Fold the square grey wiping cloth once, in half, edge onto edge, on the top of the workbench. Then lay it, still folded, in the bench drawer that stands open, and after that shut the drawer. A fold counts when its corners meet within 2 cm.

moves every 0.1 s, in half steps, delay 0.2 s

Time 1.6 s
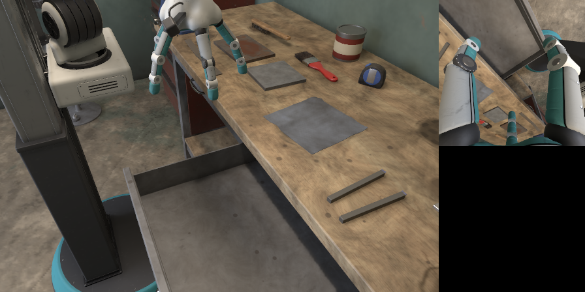C540 R488578396500600500462500592158t500410647i585472647m553573647r447573647l415472647e415487461

hold
R507502502500510500500t500504500i496501500m498497500r502497500l504501500
R520508505500524500500t500507500i493502500m496494500r504494500l507502500
R533514508500538500500t500510500i491503500m494492500r506492500l509503500
R540518511500548500500t500510500i491503500m494492500r506492500l509503500
R544520512500554500500t500508500i490503500m494492500r506492500l510503500
R544520512500556500500t500506500i490503500m494492500r506492500l510503500
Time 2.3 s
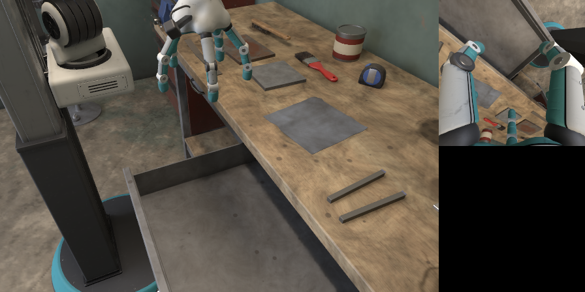C540 R494580398500600500487500599142t500421647i575475647m546564647r454564647l425475647e419488459

R542518510500556498500t500505500i490504500m494491500r506491500l510504500
R542516510500556498500t500506500i490504500m494491500r506491500l510504500
R540518511500556500500t500507500i490504500m494491500r506491500l510504500
R540518511500556500500t500507500i489503500m493491500r507491500l510503500
R542518510500556498500t500508500i489503500m493491500r507491500l511503500
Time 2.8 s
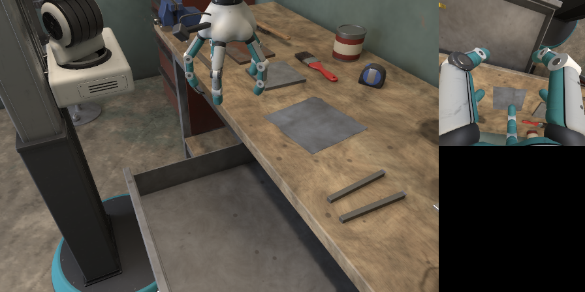C540 R505585401500600500534500594117t500430647i562480647m538552647r462552647l438480647e425489456

R544518512500556498500t500508500i489503500m493491500r507491500l511503500
R546520513500556500500t500509500i489504500m493491500r507491500l511504500
R548522513500556500500t500508500i489504500m493491500r507491500l511504500
R550522512500556498500t500509500i495502500m497495500r503495500l505502500
R548522513500556498500t500510500i495502500m497495500r503495500l505502500
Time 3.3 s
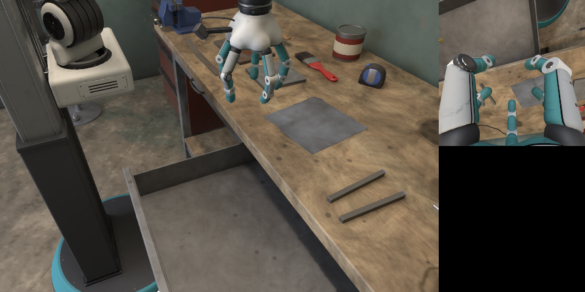C540 R517591404499600500577501564086t500443647i546485647m528539647r472539647l454485647e434492452

R546520513501556498500t500511500
R546518511501556498500t500502499i496501499m498497499r502497499l504501499
R544518512500556500500t500506498i490503497m494492497r506492497l510503497
R542520512500556500500t500503500i499500500m499500500r501500500l501500500
R542518512500556498500t500503500i498501500m498498500r502498500l503501500
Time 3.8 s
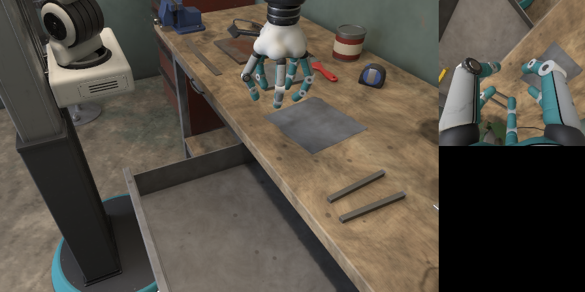C540 R531597407500600500599500517068t500454647i539488647m524533647r476533647l461488647e444497450

R542516510500556498500t500507499i493502498m495494498r505494498l508502498
R544516512500556500500t500501500i503499500m502502500r498502500l497499500
R544518512500556500500i505498501l495498501
R544518512500556498500
R544516512500556498500m502503501r498503501
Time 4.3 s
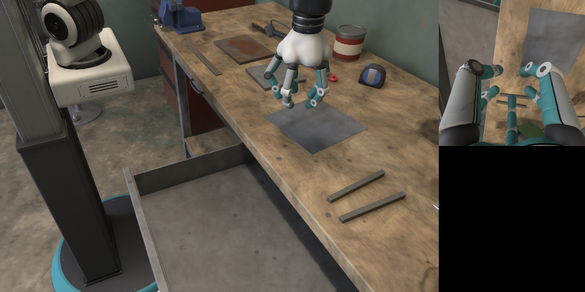C540 R543602410499600500594501465058t500461646i534489645m521529645r479529645l466489645e454503448

R542514512500556498500
R542516512500556498500
R542516512500556498500
R542516512500556498500
R540516511500554498500
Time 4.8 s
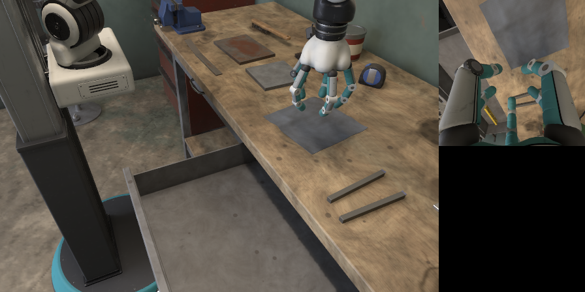C540 R557608414500600500559500419066t500459646i539487647m524533647r476533647l462487647e466512447

R540518511499554496500
R540520513497554495500
R542522512494554493500
R540522511492548492500
R531518511492540492500
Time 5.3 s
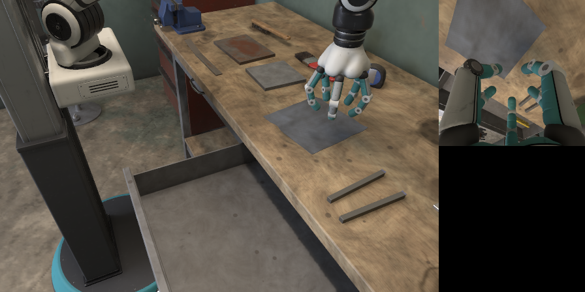C540 R569613417502600497511497401066t500459646i539487647m524533647r476533647l462487647e474521448

R520510507495528495500
hold
hold
hold
hold
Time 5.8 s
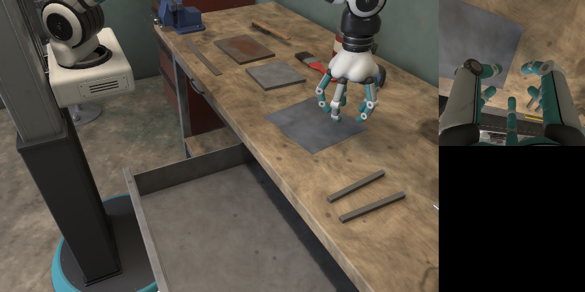C540 R574616418504600492490493401066t500459646i539487647m524533647r476533647l462487647e477524449

hold
hold
R497496503
hold
R496496501
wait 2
R502522493
R509548486
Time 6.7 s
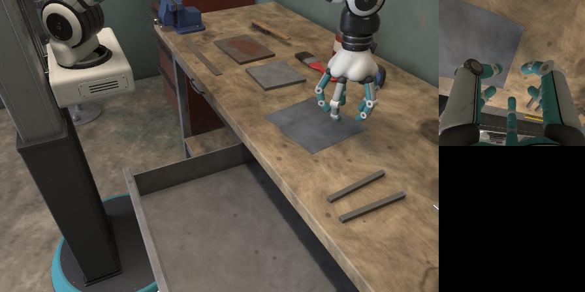C540 R573616418504600493490493401066t500459646i539487647m524533647r476533647l462487647e477524449

R514564482
R514564482
R509552486
R504538491
R499528496
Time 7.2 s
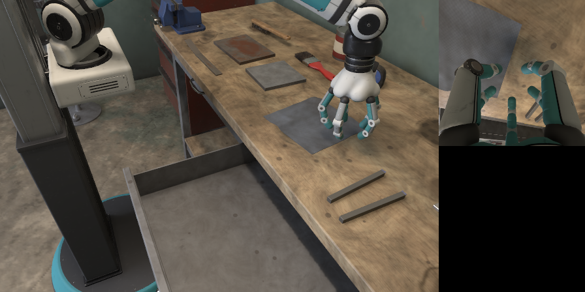C540 R577630414504600493490493401066t500459646i539487647m524533647r476533647l462487647e482534446

R498522500
R498520500
R498518500
R498516500
hold
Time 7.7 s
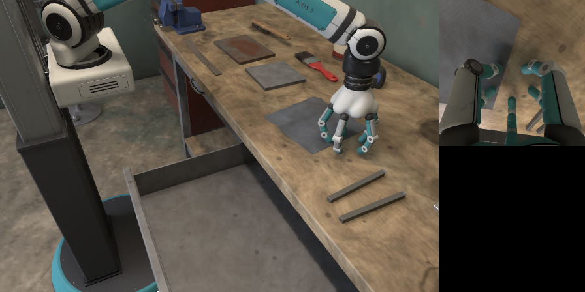C540 R577637413504600493490493401065t500459646i539487647m524533647r476533647l462488646e484537445

Rt500499501l499499501
hold
Rt500499501i498501500m499499500r501499500l500499501
R496510501t500501500i496501499m498497499r502497499l502500500
R495506503t500508498i488504496m492489496r508489496l511503497
R495504503t500514496i480506493m488483493r512483493l520505494
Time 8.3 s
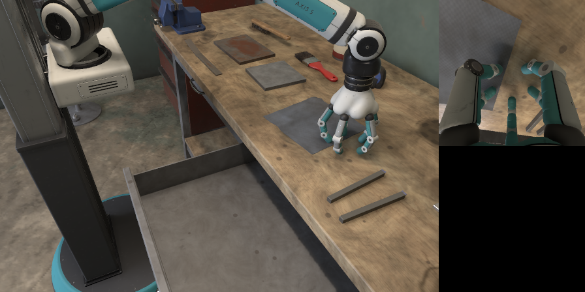C540 R577637414504600494491494401064t500460646i538488647m524533647r476533647l461488646e484538445

R495504503t500515495i480507492m487482492r513482492l521506493
R495500503t500512496i485505494m491487494r509487494l516505494
R495498505t500508498i490503497m494492497r506492497l510503497
R495496505t500506500i494502499m496495499r504495499l506502499
R495496505t500502502i499500502m499499502r501499502l501500502
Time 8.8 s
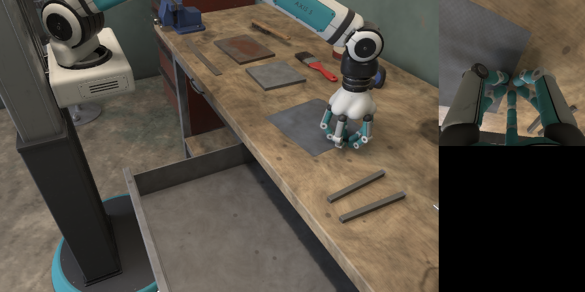C540 R577638414504600493490493401019t500478640i515495638m509513638r491513638l484495638e484536446

R495496505t500489507i515495509m509512509r491512509l486496509
R495498505t500491505i513496508m508511508r492511508l487496508
R495500505t500495502i507498504m504505504r496506504l493498504
R493504506t500503499i493503497m496494497r504494497l506502497
R493504506t500509496i484505492m490486492r510486492l514505493
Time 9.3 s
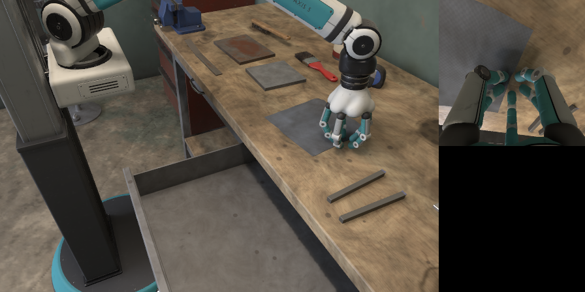C540 R576637416504600492490493401032t500476645i523492646m514520646r486520646l478493645e483535446

R495502505t500511495i481506490m489484490r512484490l517505491
R495500503t500509496m492489492l513504493
R495498503t500506498i492503496m495493496l508503496
R495498505m495494496r505494496
R495498505t500490506i512498508m506510507r493509507l488497508
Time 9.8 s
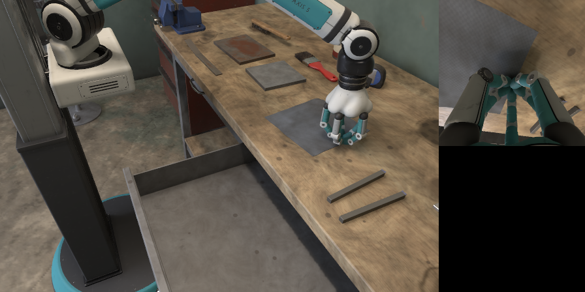C540 R575638417504600493490493401006t500486641i508496639m506508639r494508639l492496639e483534447

R495498505t500493506i509499508m504507507r495506507l491498508
R495498505t500498505i506499506m503504506r497504506l494499506
R496502507t500499503i499501502m499499502r501500502l500501503
R494504508t500502502i496501500m497496500r503497500l501501502
Rt500502501i495502500m497495499r503496500l502501501
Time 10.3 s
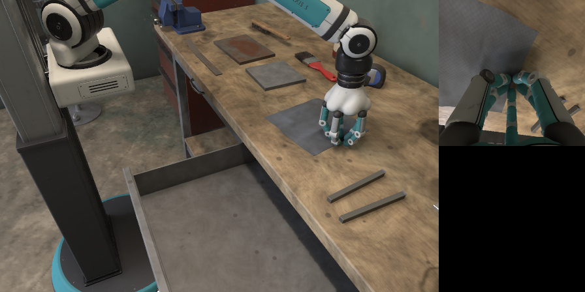C540 R575637418504600493490493401017t500485645i515495647m510514647r490513647l487496645e482533447

R495506505t500503501m497496500r503496500l502500501
R495506503t500501500i498500499m499498499r501498499
R497502505498500499500t500506497i489503494m493491494r506491494l509502495
R505484513490494494500t500511494i481505488m488484488r511484488l517505489
R513462521481488490500t500514492i478507485m487482485r513481485l520506486
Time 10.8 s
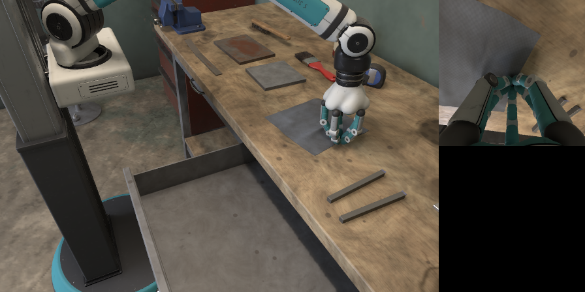C540 R574637419505600492490492401007t500489645i511497646m507509646r493510646l491497645e482532448

R517446527476484485500t500513492m488483486
R515444529475484483500i481507486r512483486l518506487
R513450528483484480500t500499502i502500502m501501502r500500502l497499503
R509458527492482477500t500502499i495502497m497496497r503495497l504501498
R506462525500480473500t500509495i486505492m492489492r509488491l513504492
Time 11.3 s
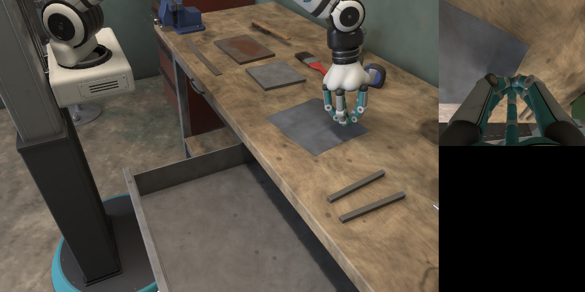C540 R579626425520595476501475403005t500489646i509497646m505508646r494509646l492497645e476521456

R504464526503478470500t500502499i498501499m499498499r502497498l502501499
R502466526505478470500t500500501i501500501m501501501r500500501l498500501
R502468524504478472500m500501501r501500500
R503470522504480474500r501499499
R502476518503484479500t500502499m499499499l501500500
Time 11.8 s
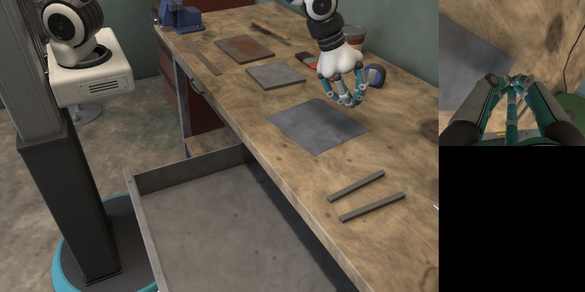C540 R582616432548586484514474404009t500488647i511496647m507510647r493510648l489497647e466509458

R500486508r501498499
hold
hold
R498504490501504506500t500500499i500500499m500500499r501499499l500500499
R496512483503508512500t500497499i503499499m502503499r499502499l496498499
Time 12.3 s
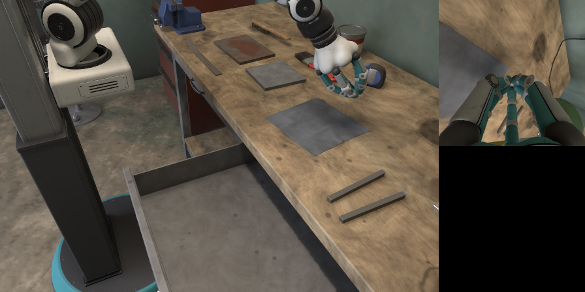C540 R583613435557582489518474405009t500488647i511496648m507510647r493511648l489497647e463507458

R495516479506510515500t500494500i506498499m504505500r496504499l493497500
R495514479506510515500t500491500i509497500m506507500r495507499l490497500
R495514479505512513500t500489500i511496500m507509500r493509500l489497500
R495514479503512514500t500489500i512496500m507510500r493510500l489496500
R495516479504510516500t500489500i512496500m507510500r493510500l489496500
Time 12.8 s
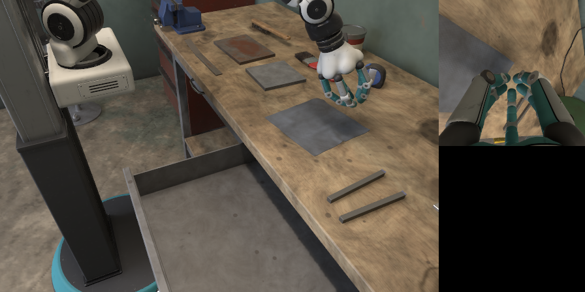C540 R582617429545588488512480403026t500478647i519494646m512516646r488516646l480494646e467511456

R495514479506510515500t500489500i512496500m507510500r493510500l488496500
R495516479506510515500t500489499i511496500m507510500r493510500l488496500
R495514479503510514500t500490500i510497501m507509501r493509501l489497501
R495516479503510514500i507498500r496506500
R495514481503510514500i504499500l496499500
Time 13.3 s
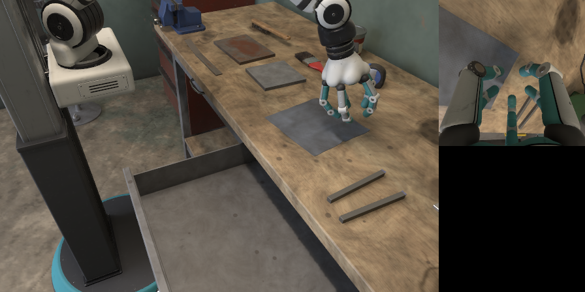C540 R581622423531594488505486401061t500461646i536488646m522531646r478531646l464488646e472517453

R497514480506510515500m501501500r499501500
R495514479506510515500
R494516477503512514500
R495516479503512514500
R495516481504510516500
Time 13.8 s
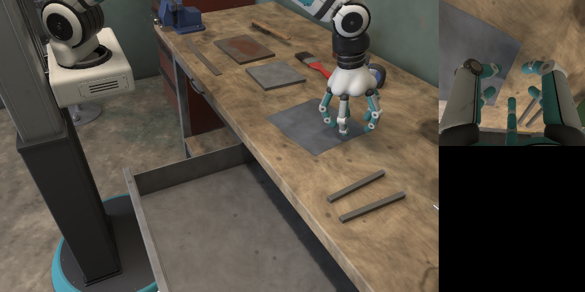C540 R579627418517598490497490401068t500458647i540487646m525534647r475534647l460487646e478525449

R496516483505510513500
R496518484505508511500
R495520489502506508500
R497520495
R496520499
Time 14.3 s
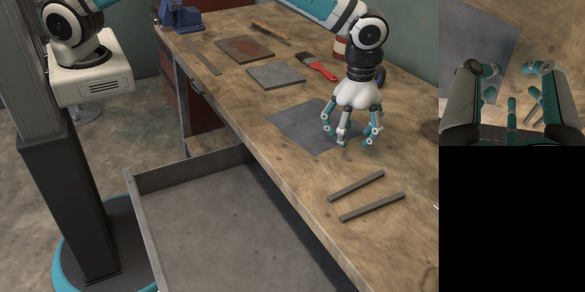C540 R579633413505600492490493401068t500458647i540487646m525534647r475534647l460487646e483536446

R498518499
R498518500
R498510500
hold
R498508500
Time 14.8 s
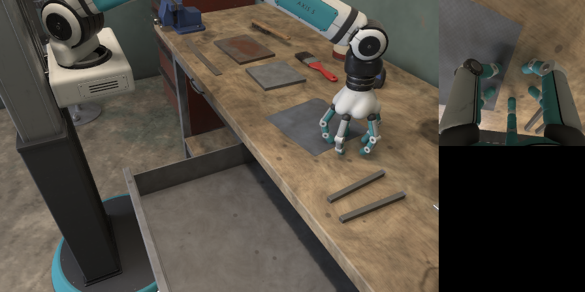C540 R578637413504600493490493401068t500459646i540487646m525534647r475534647l460488646e484538445

Rl500499501
Rt500501500i499501500m498498500r501499500l501499501
R497506503
R495506505t500508498i488504497m492489496r508490496l511503497
R495506505t500517494i476508490m485480490r515479490l524507491
R495506505t500525489i466511482m479472482r521471482l533510483
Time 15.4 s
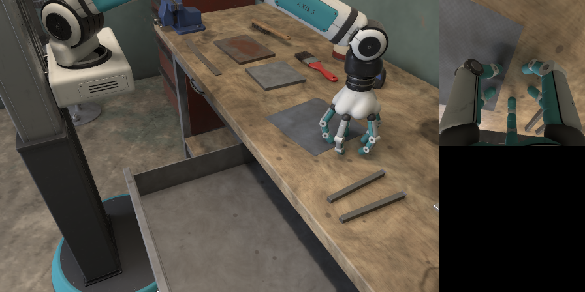C540 R578637413504600493490493401060t500461646i537488646m522530646r477531646l463489646e484538445

R495502503t500521491i473508486m484478486r516477486l527508486
R495496505t500514495i484505493m491487493r510487493l516505493
R495496505t500505501i495503501m496495500r504495500l506503501
R495498505t500484510i520496513m510516512r489515512l482495512
R495498505t500485508i519496511m509515510r489514510l483496510
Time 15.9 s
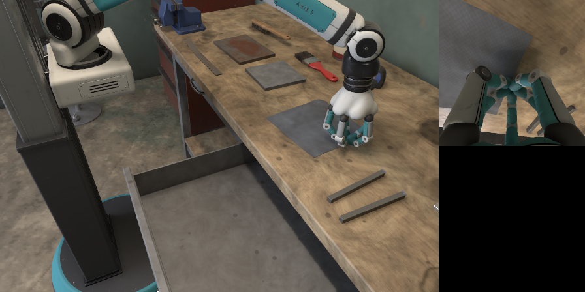C540 R578638414504600492490493401007t500486638i507496635m507507636r495508636l491496636e484537446

R495496505t500490506i514497509m507511508r492511508l487497508
R493500506t500496503i502499502m501501502r499501502l498500502
R493502506t500505499i488504495m492490495r507490495l510504496
R493504506t500514493i475508486m485479486r515479486l522507488
R495504505t500520488i470510479m481475479r518475479l528509480
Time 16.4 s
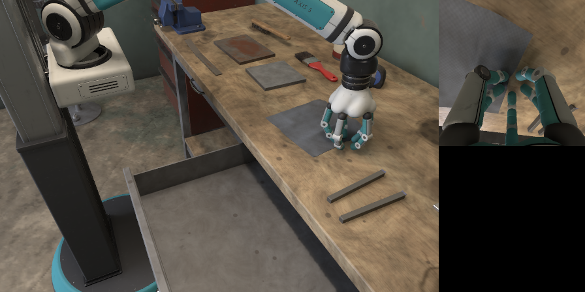C540 R577637415505600492490493401028t500477644i521493645m513517645r487518645l480494644e483535446

R495500505t500516491i478507485m487482485r513482485l521507485
R495498505t500511494i485507489m489486488r511485488l515507489
R495496505m489486488l514506490
R495496505t500490507i512498509m506509508r494509508l488498509
R495498505t500494506i509499508m504507507r496507507l491499508
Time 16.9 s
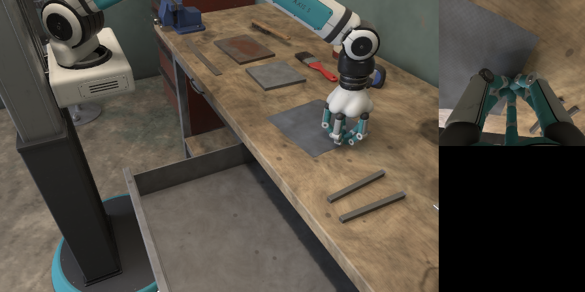C540 R576638417504600492490493401004t500487640i506496638m506507639r494507639l494496638e483535447

R495498505t500497505i507499507m503504506r497505506l493499507
R496502507t500502503i500500503m499499502r500500502l499500503
R494504508i497501501m498497501r502498501l501501502
Rt500502501i496502500m497496500r502497500l502500501
R493506506t500503501i495502500m497496500r502496500l503500501
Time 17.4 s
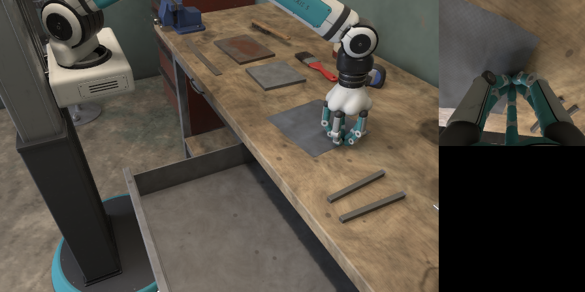C540 R576637418505600492490493401012t500487646i513496647m508511647r491512646l489497646e483533448

Rt500503501i495501500m496495499r502496500l503500501
Rt500504501i494501501m496494501r503495500l503501501
Rt500505500i492502501m495492501r503495499l505501502
Rt500506500i491502500m494491499r505493501l507502502
Rt500508499i491502498m494491497r506492500l508502500
